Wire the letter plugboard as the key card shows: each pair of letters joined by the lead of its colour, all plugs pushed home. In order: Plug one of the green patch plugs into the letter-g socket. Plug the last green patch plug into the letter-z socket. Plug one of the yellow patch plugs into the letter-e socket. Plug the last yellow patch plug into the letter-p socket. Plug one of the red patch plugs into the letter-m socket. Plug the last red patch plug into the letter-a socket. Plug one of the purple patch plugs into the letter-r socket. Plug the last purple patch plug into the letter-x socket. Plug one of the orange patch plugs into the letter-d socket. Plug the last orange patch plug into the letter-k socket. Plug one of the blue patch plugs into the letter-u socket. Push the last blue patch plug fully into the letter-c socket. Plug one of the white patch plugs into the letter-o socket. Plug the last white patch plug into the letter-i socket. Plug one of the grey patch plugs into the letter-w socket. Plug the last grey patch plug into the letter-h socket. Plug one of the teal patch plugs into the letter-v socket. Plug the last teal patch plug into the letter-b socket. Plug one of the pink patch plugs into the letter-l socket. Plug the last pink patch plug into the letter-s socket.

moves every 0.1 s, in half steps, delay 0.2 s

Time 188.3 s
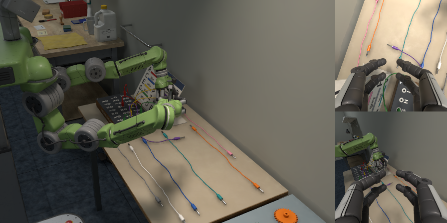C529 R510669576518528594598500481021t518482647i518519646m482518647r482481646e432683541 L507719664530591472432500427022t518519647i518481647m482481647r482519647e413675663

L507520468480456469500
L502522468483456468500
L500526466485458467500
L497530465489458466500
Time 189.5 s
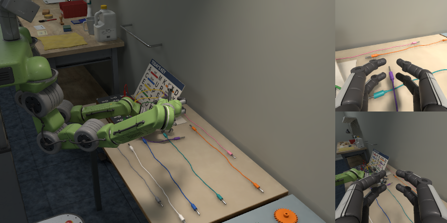C529 R509669576518528594598500481021t518482647i518519646m482518647r482481646e432684541 L509739647590541513514500401022t518519647i518481647m482481647r482519647e375719643

hold
hold
hold
L502512499500496500500
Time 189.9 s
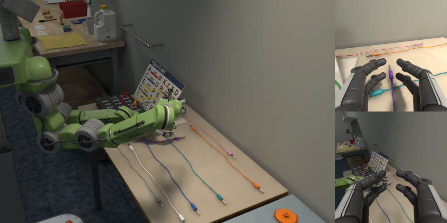C529 R509669576518528594598500481021t518482647i518519646m482518647r482481646e432684541 L509741646591537517518500402022t518519647i518481647m482481647r482519647e374721642

L508528498500494500500
L511536496498494501500
L510538499
L507532502500498500500
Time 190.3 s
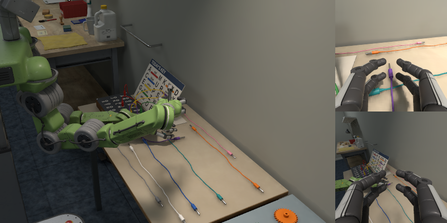C529 R509669576518528594598500481021t518482647i518519646m482518647r482481646e432684541 L511747645590538520521500402022t518519647i518481647m482481647r482519647e377722641

L503524501
L500516500
L498510501
hold
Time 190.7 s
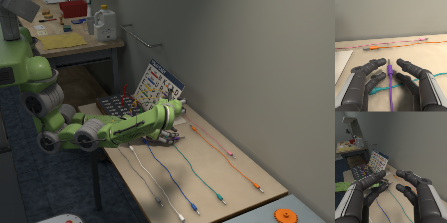C529 R509669576518528594598500481021t518482647i518519646m482518647r482481646e432684541 L512752646590538520522500402022t518519647i518481647m482481647r482519647e379722641

L496506501m500501500
hold
hold
hold
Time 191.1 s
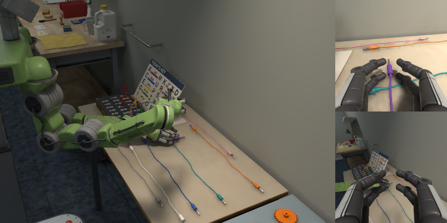C529 R509669576518528594598500481021t518482647i518519646m482518647r482481646e432684541 L512752646590538520522500402022t518519647i518481647m482481647r482519647e379722641

Lm500502500
L496506501497498505500m500502499
L499504503496498514500
L499504503495500518500
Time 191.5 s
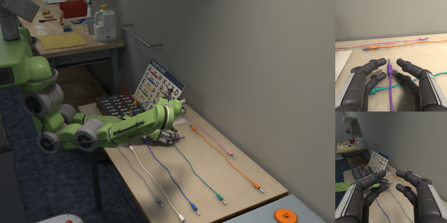C529 R509669576518528594598500481021t518482647i518519646m482518647r482481646e432684541 L512752646590539521522500402022t518519647i518481647m482481647r482519647e379722641

L499504503495500516500
L496504501495500512500
L496504501498500507500m500500501
hold
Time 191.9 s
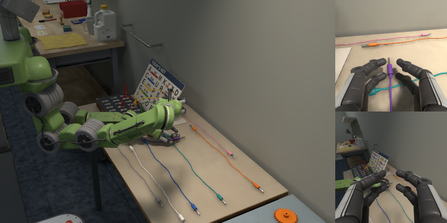C529 R509669576518528594598500481021t518482647i518519646m482518647r482481646e432684541 L513752646585549519522499403022t518519647i518481647m482482646r482518646e383719641

Lm500499501
hold
Lt500495500i500505500m500505500r500495500
hold
Lt500495500i500505500m500505500r500495500
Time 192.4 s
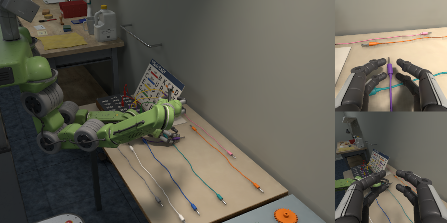C529 R509669576518528594598500481021t518482647i518519646m482518647r482481646e432684541 L513752646584550519522500403019t518518647i518482647m482483647r482518647e383718641

Lt500495500i500505500m500506500r500495500
Lt500495500i500505500m500506499r500495500
Lt500495500i500505500m500507499r500495500
Lt500495500i500506500m500507499r500495500
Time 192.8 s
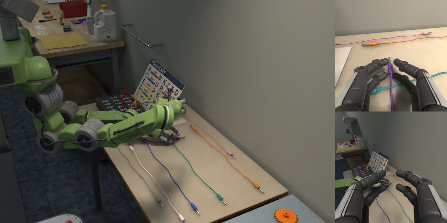C529 R509668576518528594598500481021t518482647i518519646m482518647r482481646e432684541 L513752646584550519522500403006t518511647i518489647m482485647r482511647e383718641

Lt500495500i500506500m500507499r500495500
Lt500499499i500502499m500504498r500497499
Lt500495497i500508496m500510496r500492496
Lt500490494i500515491m500518491r500485491
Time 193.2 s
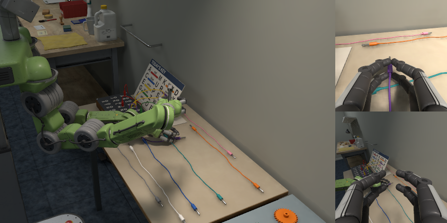C529 R509669576518528594598500481021t518482647i518519646m482518647r482481646e432684541 L513752646584550519522500403000t518507647i518493647m482487648r482508647e383718641

Lt500485493i500521489m500523489r500479489
Lt500486493i500520489m500523489
hold
hold
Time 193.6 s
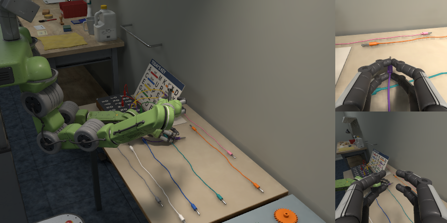C529 R509669576518528594598500481021t518482647i518519646m482518647r482481646e432684541 L513752646584550519522500403000t518505646i518494646m482489646r482506646e383718641

L496496501499506503500
L497484503498512507500
L502466506498520513500
L504454507497530518500r500480489
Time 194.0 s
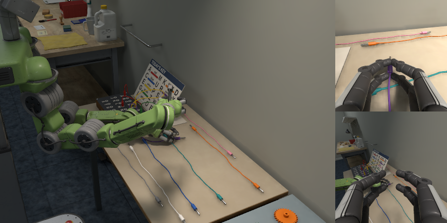C529 R509669576518528594598500481021t518482647i518519646m482518647r482481646e432684541 L513751646584552516518500402000t518505646i518494646m482489646r482506646e383717642

L502450508497538524500
L503448510499544530500
L504448511501548531500
L502454512505548530500
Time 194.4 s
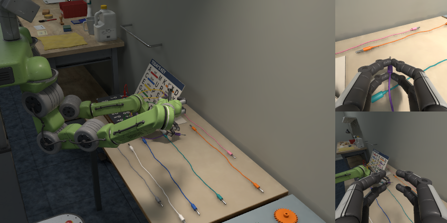C529 R509668576518528594598500481021t518482647i518519646m482518647r482481646e432684541 L514742647575566495493500400000t518505646i518494646m482489646r482506646e390709647

L497460511508548531500
L493462513510548530500
L490464514514548529500
L487468512515548527500
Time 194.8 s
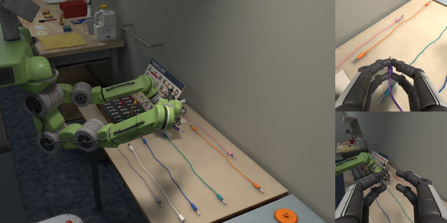C529 R509669576518528594598500481021t518482647i518519646m482518647r482481646e432684541 L513735649553581476458500409000t518505646i518494646m482490646r482506646e404693653

L485468511517548526500
L481470512518548524500
L476470512521548521500
L472474511523546518500
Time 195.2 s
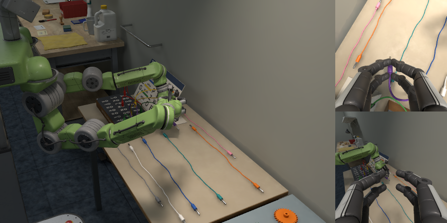C529 R509669576518528594598500481021t518482647i518519646m482518647r482481646e432684541 L510729651527592472429500430000t518505646i518494646m482490646r482506646e416675656

L468476512524546516500
L464478513525548513500
L460478513526548510500
L456480514526548510500
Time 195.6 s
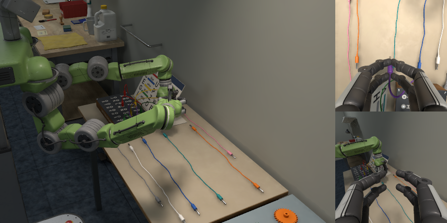C529 R509669576518528594598500481021t518482647i518519646m482518647r482481646e432684541 L504724654508598483409500459000t518505646i518494646m482490646r482506646e422664655

L453480517526548509500
L449480518527548504500
L445484518525548500500
L442486521525550500500
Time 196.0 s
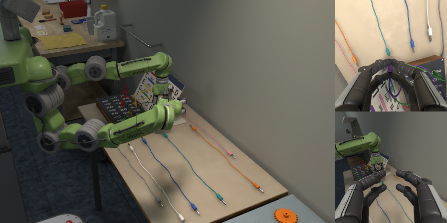C529 R509669576518528594598500481021t518482647i518519646m482518647r482481646e432684541 L494720658500600502400500495000t518505646i518494646m482490646r482506646e417666651

L438486522525550498500
L434486525523548495500
L429488527523550493500
L426488530521550493500
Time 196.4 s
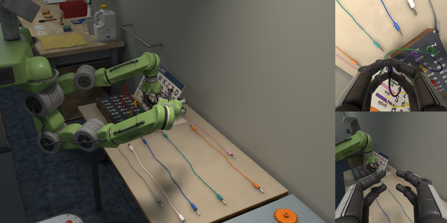C529 R509669576518528594598500481021t518482647i518519646m482518647r482481646e432683541 L482717663507598518405501532000t518505646i518494646m482489646r482506646e403678648

L422488531518550492500
L417490535518550490500
L411494537515550489500
L405496539511552488500
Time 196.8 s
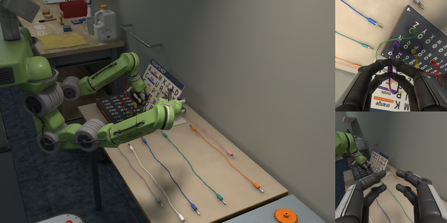C529 R509669576518528594598500481021t518482647i518519646m482518647r482481646e432683541 L466714670524593527424500565000t518505646i518494646m482489646r482506646e384692648

L400500542508552487500
L398506541507550489500
L408516535506542492500
L427524527503532495500
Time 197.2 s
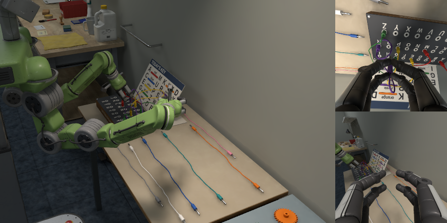C529 R509668576518528594598500481021t518482647i518519646m482518647r482481646e432683541 L446714678542588521455500589000t518505646i518494646m482489646r482506646e360705650

L453528517501520497500
L475526508
L489516504500502500500
hold
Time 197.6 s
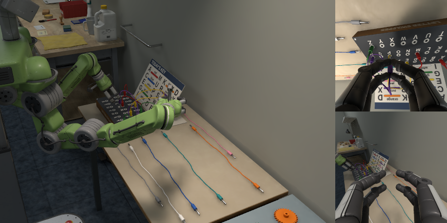C529 R509669576518528594598500481021t518482647i518519646m482518647r482481646e432683541 L436720682548587515470500595000t518505646i518494646m482489646r482506646e349711648

hold
hold
Lt500507500i500496500m500514494r500488494
hold
Lt500508501
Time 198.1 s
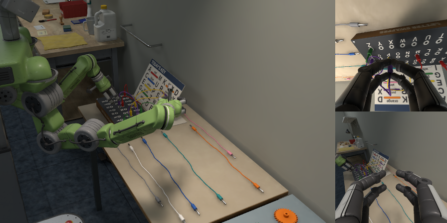C529 R509669576518528594598500481021t518482647i518519646m482518647r482481646e432684541 L436720682547587515470500596000t518506646i518494646m482489646r482507646e349712648

Li500494501r500487494
Li500494501
Lm500511495r500490495
hold
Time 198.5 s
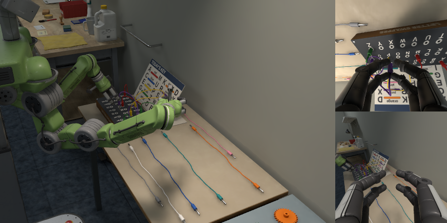C529 R509669576518528594598500481021t518482647i518519646m482518647r482481646e432684541 L436720682547587515470500596010t518514647i518488646m482489646r482507646e349712648

hold
hold
L494516500501500497500
L492530501503500497500
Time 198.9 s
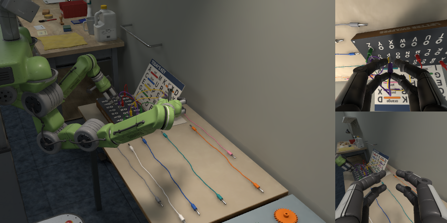C529 R509669576518528594598500481021t518482647i518519646m482518647r482481646e432684541 L436720682547587515470500595013t518514647i518486647m482489646r482507646e349712648

L490534501505500496500
L490532501505500496500
L492528501503500497500
L496522499
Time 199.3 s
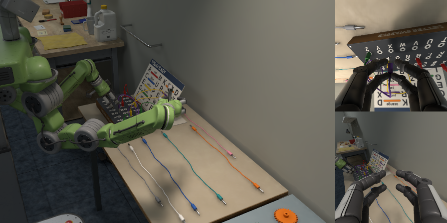C529 R509669576518528594598500481021t518482647i518519646m482518647r482481646e432683541 L434727682549585517470498595013t518514647i518486647m482489646r482507646e344716646

L497518499
L496514501
L496512501
L498512501
